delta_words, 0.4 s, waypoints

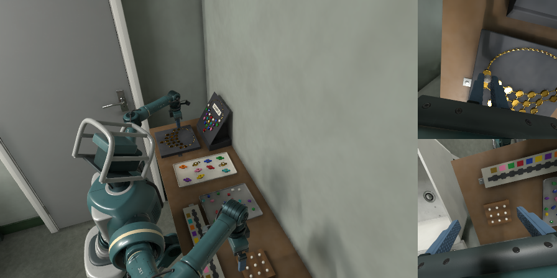R 43 888 504, 0 100 0, -31 0 95, 110. L -245 1064 1470, 1 100 0, 32 0 -95, 14. Base. Camera 1124, -3 63 78, 100 5 0

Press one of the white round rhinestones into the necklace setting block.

R right 0 L left 1 down 19 away 1 tipaway 0 close 14 B500500500
